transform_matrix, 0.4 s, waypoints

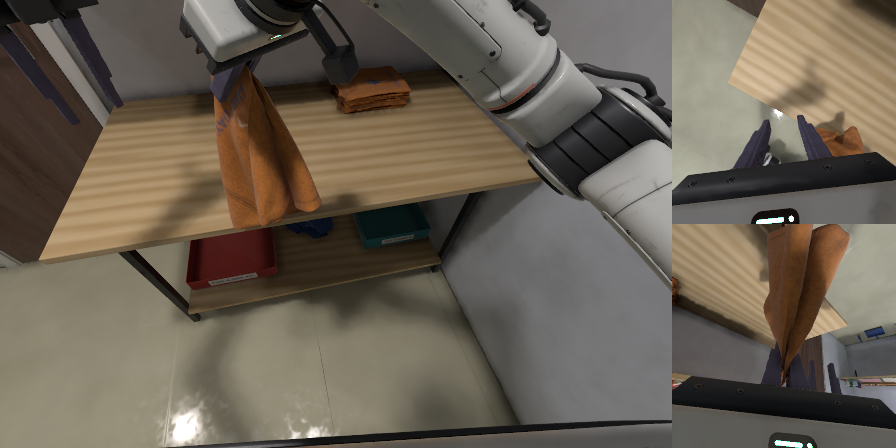R 545 128 1102, 49 52 -70, -73 68 0, 8. L 555 328 1078, 11 12 -99, 73 -69 0, 50. Base. Head -3 52. Camera 145 -4 1295, 62 -3 -78, -5 -100 0
right matrix: -0.481 -0.730 0.486 0.545 -0.515 0.684 0.517 0.128 -0.710 -0.002 -0.704 1.102; gripper: 0.008
left matrix: 0.678 0.726 0.113 0.555 0.716 -0.688 0.121 0.328 0.166 -0.001 -0.986 1.078; gripper: 0.050
base: 0.000 0.000 0.000
head: -0.052 0.901

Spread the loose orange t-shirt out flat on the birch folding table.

right matrix: -0.479 -0.732 0.485 0.545 -0.516 0.682 0.518 0.128 -0.710 -0.002 -0.705 1.102; gripper: 0.005
left matrix: 0.679 0.725 0.114 0.555 0.715 -0.688 0.122 0.328 0.166 -0.001 -0.986 1.078
